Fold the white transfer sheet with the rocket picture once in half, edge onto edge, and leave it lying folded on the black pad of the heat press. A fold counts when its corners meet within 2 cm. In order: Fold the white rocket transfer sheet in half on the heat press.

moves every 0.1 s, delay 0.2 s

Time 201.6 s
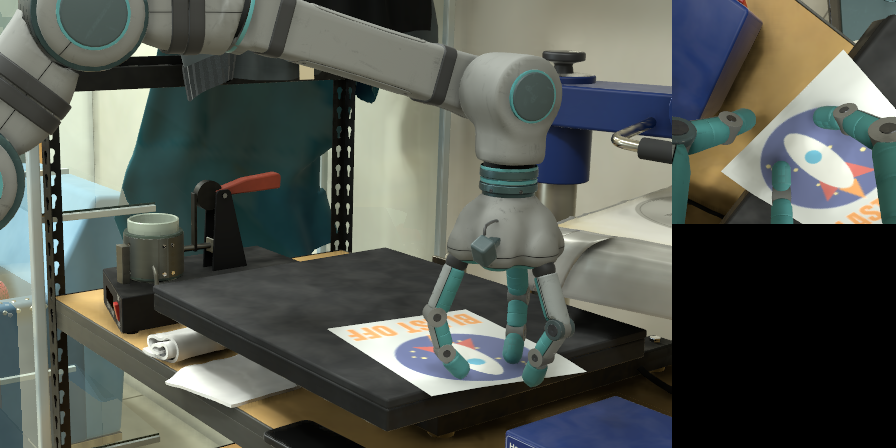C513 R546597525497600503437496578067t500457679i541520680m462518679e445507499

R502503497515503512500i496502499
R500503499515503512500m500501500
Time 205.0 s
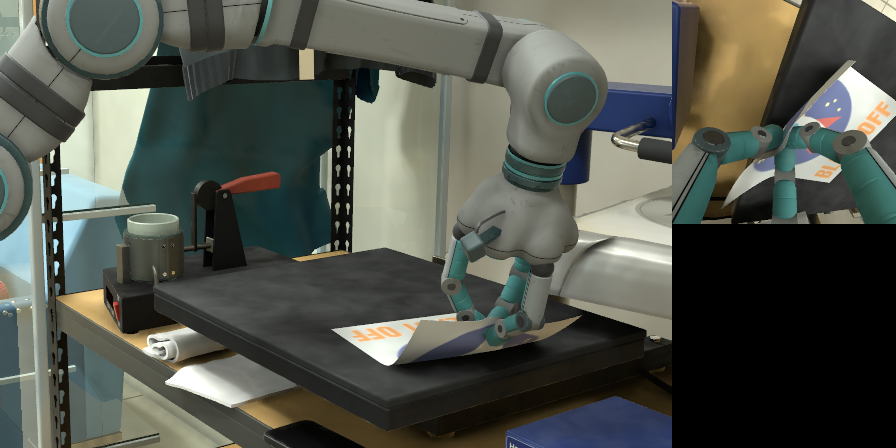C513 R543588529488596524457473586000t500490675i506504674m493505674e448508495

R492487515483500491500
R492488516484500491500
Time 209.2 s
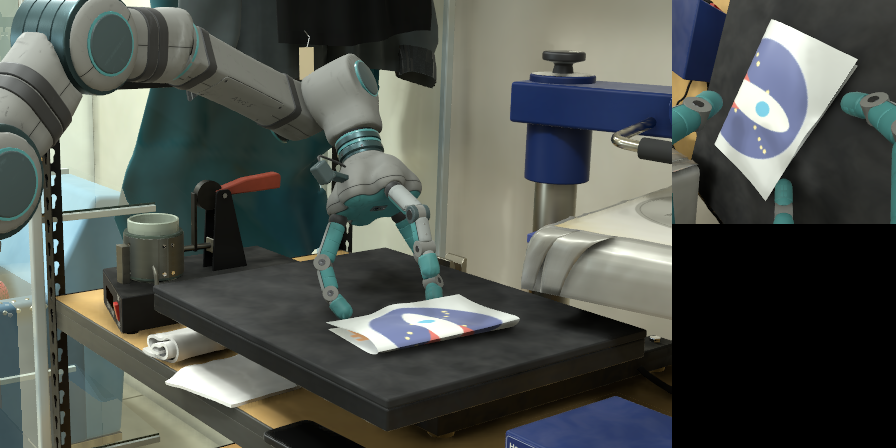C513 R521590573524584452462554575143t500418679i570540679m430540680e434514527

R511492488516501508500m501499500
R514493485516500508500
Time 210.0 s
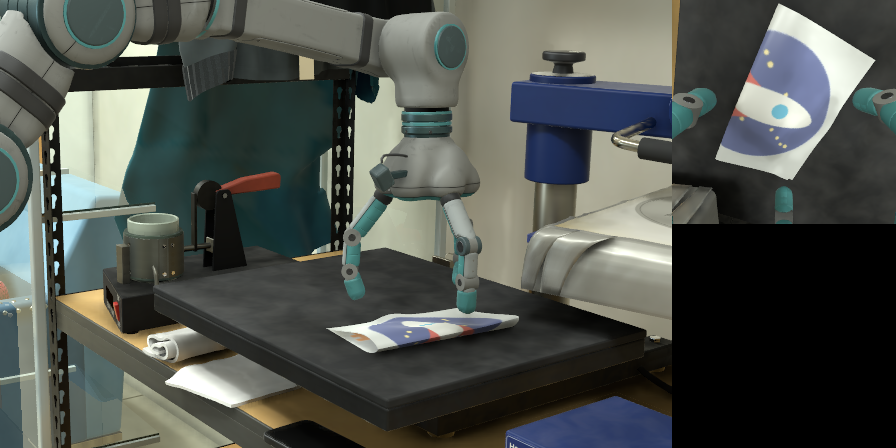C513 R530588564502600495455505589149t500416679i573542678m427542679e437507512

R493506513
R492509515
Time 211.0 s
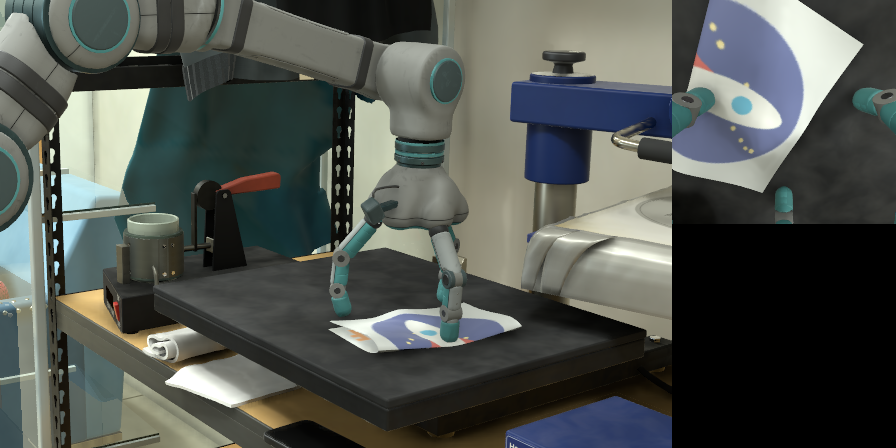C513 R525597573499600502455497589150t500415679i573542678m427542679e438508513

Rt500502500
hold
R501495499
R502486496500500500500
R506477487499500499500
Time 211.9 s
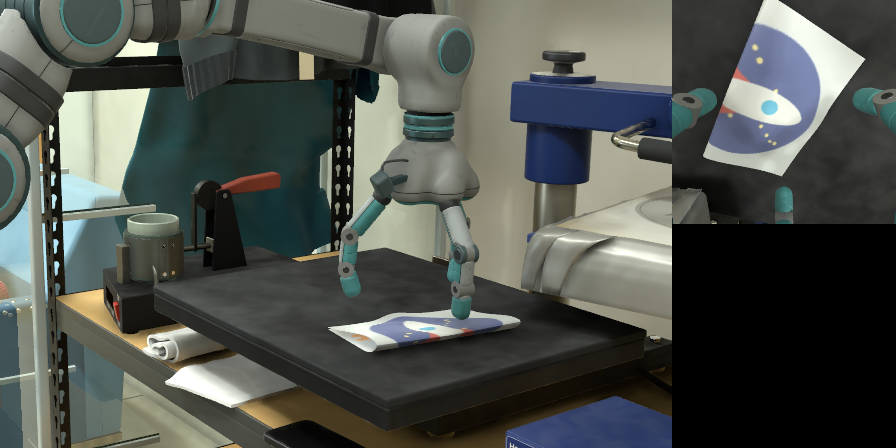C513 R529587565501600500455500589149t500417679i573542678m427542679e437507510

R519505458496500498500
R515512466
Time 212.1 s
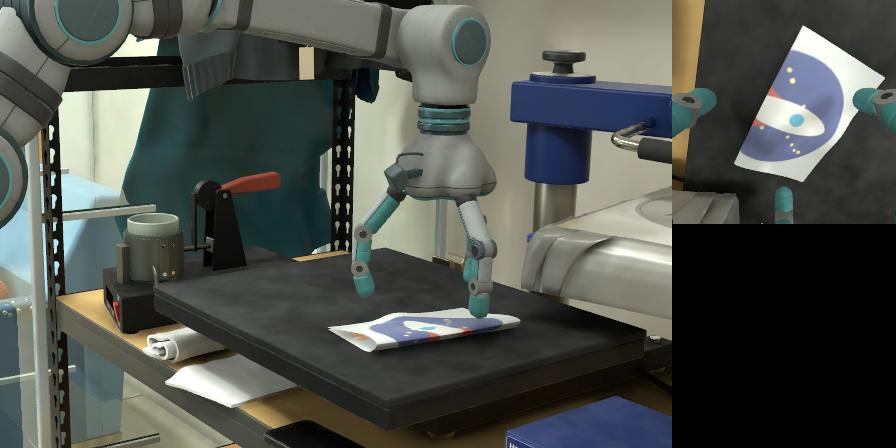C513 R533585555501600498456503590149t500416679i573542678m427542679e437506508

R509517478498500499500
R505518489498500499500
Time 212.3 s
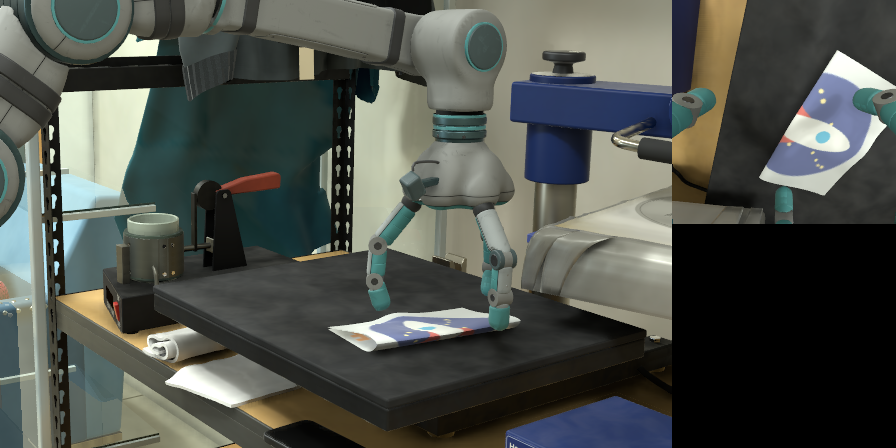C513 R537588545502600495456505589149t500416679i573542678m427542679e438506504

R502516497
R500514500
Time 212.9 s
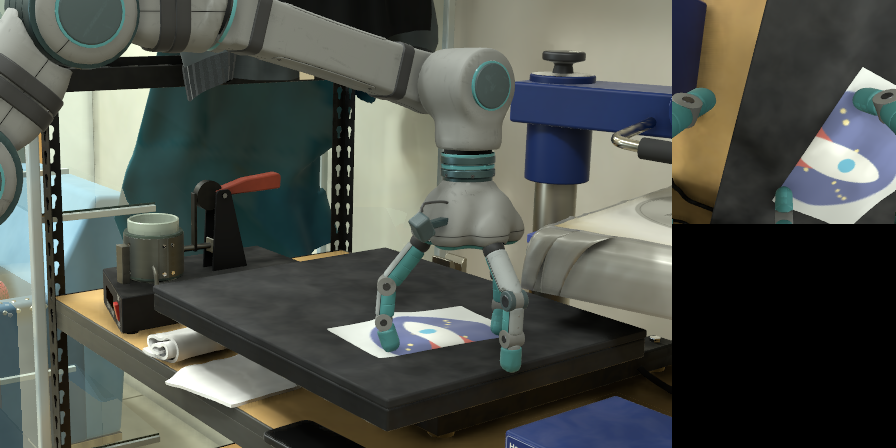C513 R539596542503600494456507589149t500416679i574542678m427542679e439506504

hold
hold
R499496500
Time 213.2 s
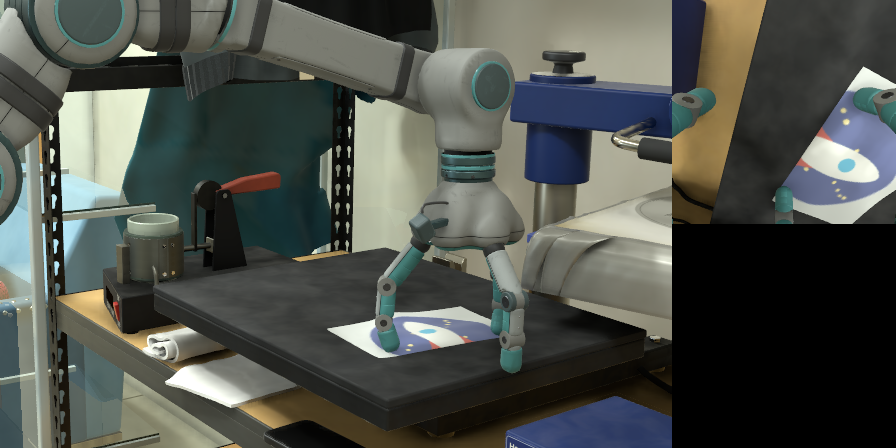C513 R539596542503600494456506589149t500416679i574542679m428542679e439506504

R499486500
R498472501
R497462501501500500500
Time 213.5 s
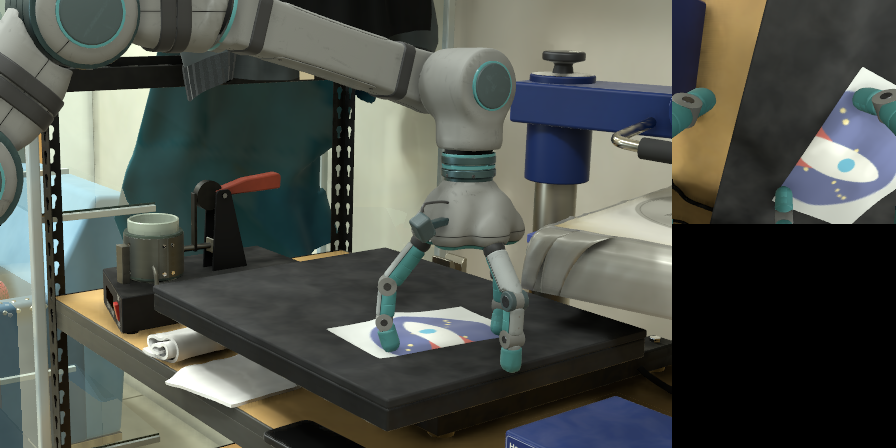C513 R538595542503600494456507589149t500416679i573542679m427542679e439506504

R494458503
R491458504501500501500
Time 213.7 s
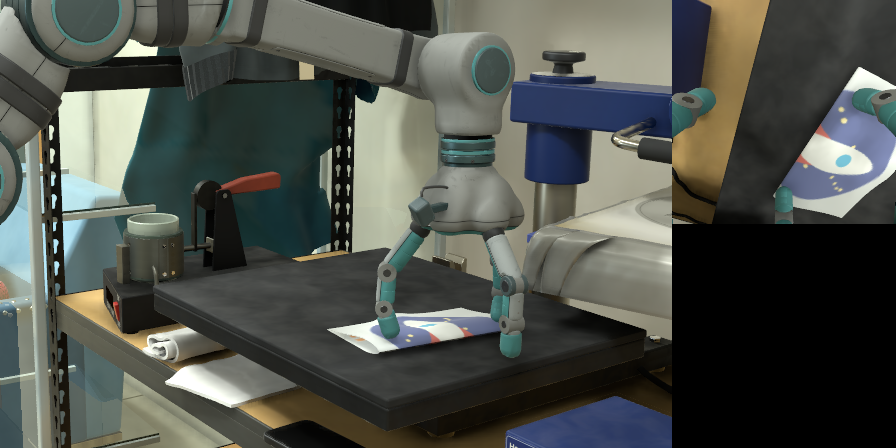C513 R538588542503600494456507589149t500416679i573542679m427542679e438505503

R487460506502500502500
R483462508503500502500
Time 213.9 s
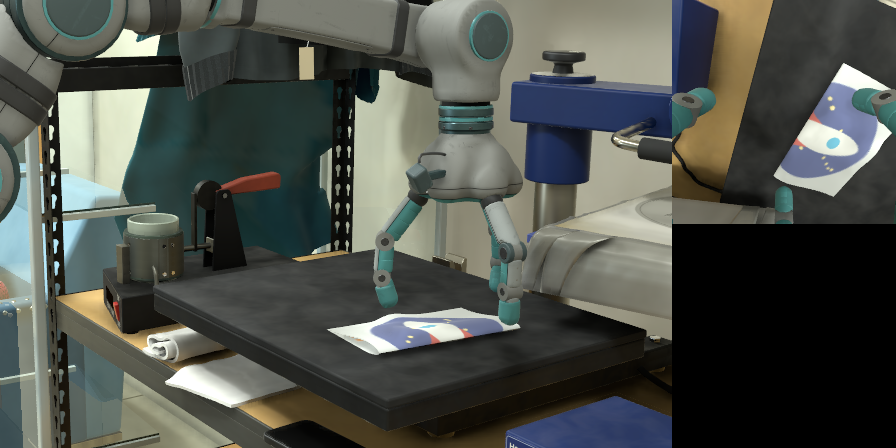C513 R537581542503600495456506589149t500416679i573542679m427542679e437504503

R482469509503500502500
R484477508502500502500
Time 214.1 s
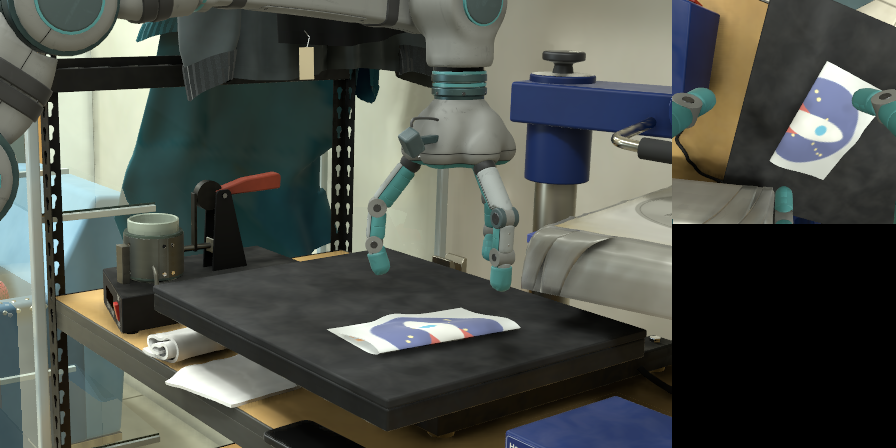C513 R534572544502600497456504590149t500416679i573542679m427542679e435503502

R490486505
R496494502
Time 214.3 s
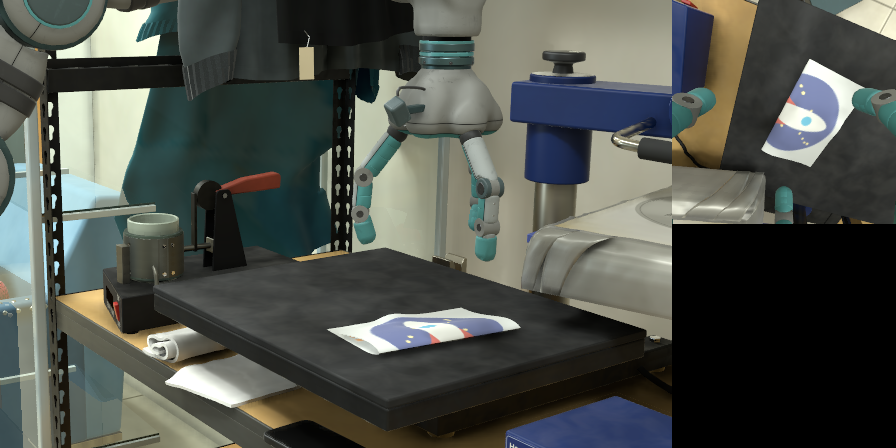C513 R529564546501600499456501590149t500416679i573542679m427542679e432502501

R499500500
hold
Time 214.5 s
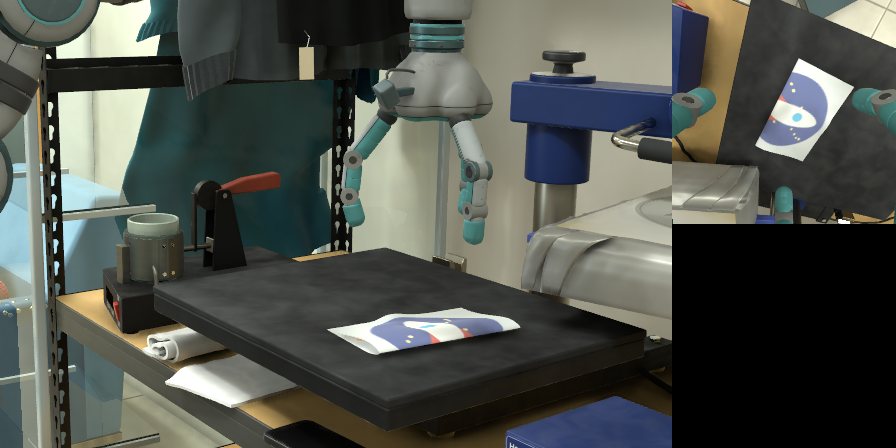C513 R528561547501600499456501590149t500416679i573542679m427542679e431502501

R500500500501500500500
hold
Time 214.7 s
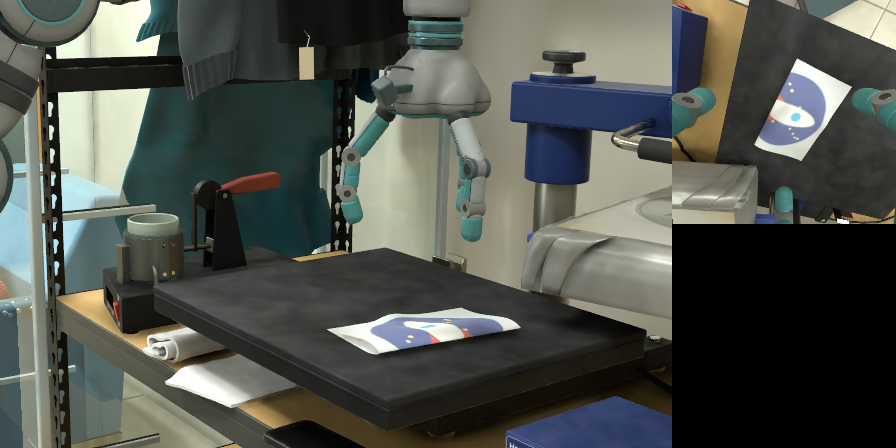C513 R527561547500600499456501590149t500416679i573542679m427542679e431502501

hold
hold
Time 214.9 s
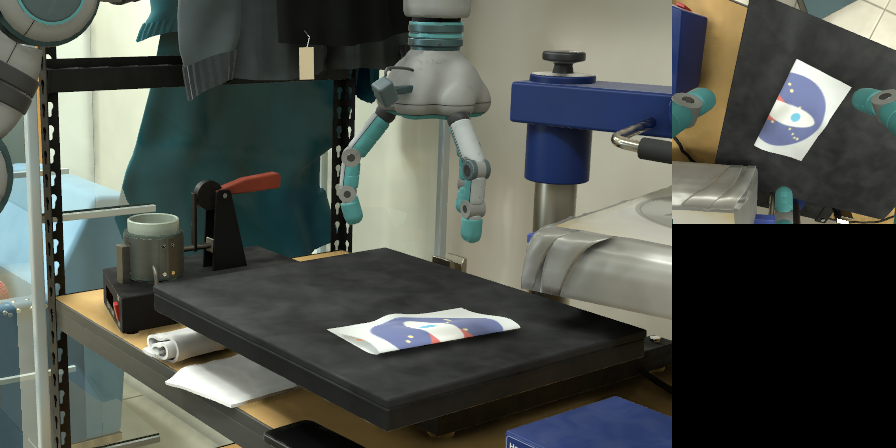C513 R527561547500600500456500590149t500416679i573542679m427542679e431501501

hold
hold
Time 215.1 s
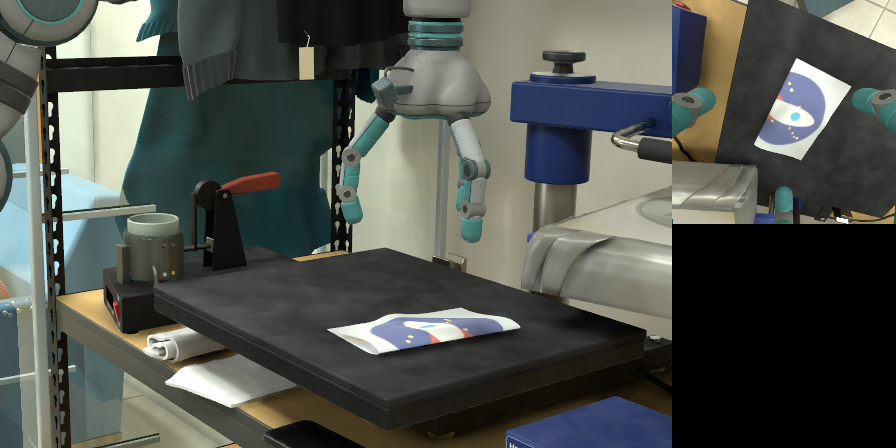C513 R527561547500600500456500590149t500416679i573542679m427542679e431501501

hold
hold
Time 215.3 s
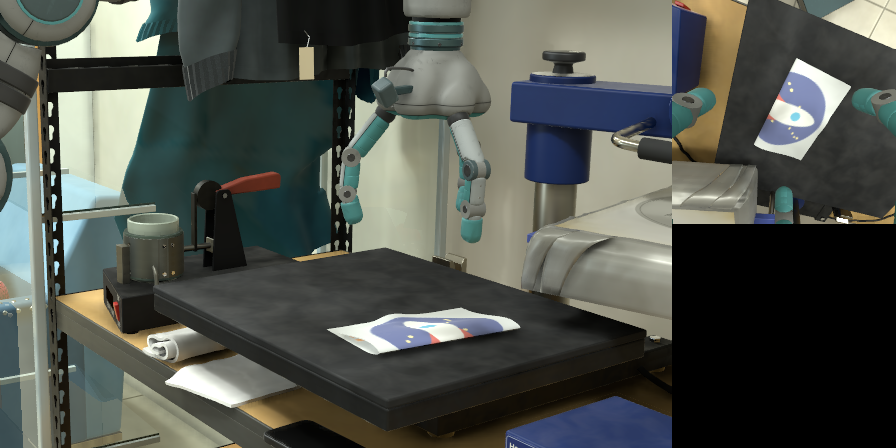C513 R527561547500600500456500590149t500416679i573542679m427542679e431501501

hold
hold
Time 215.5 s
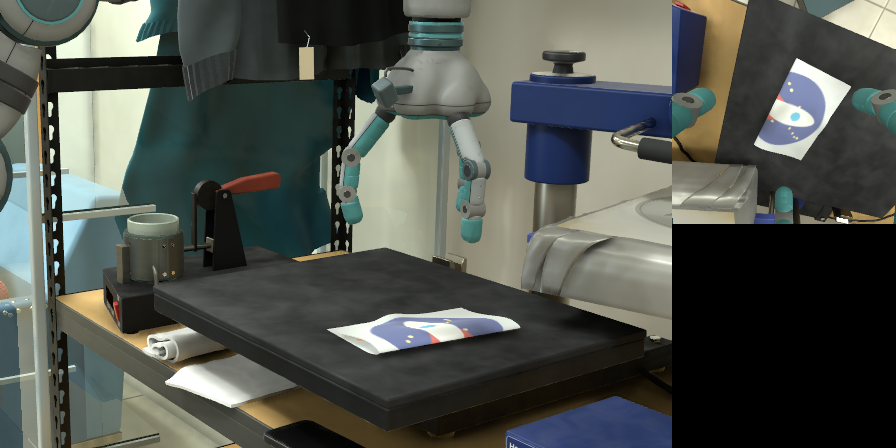C513 R527561547500600500456500590149t500416679i573542679m427542679e431501501

hold
hold
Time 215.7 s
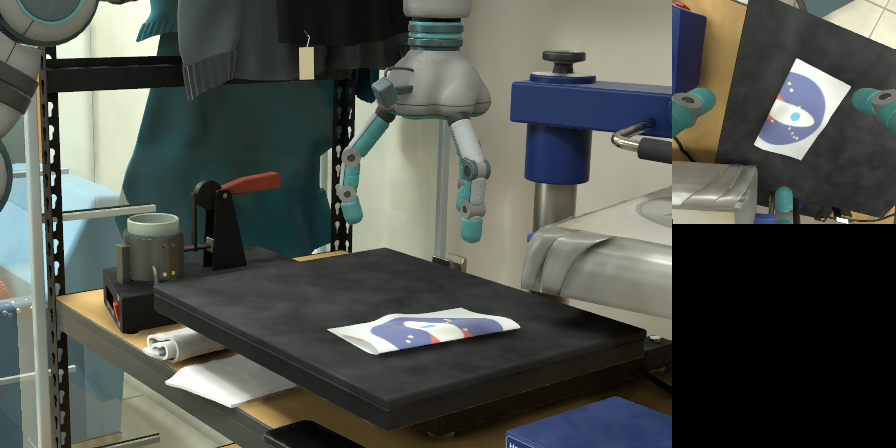C513 R527561547500600500456500590149t500416679i573542679m427542679e431501501

done
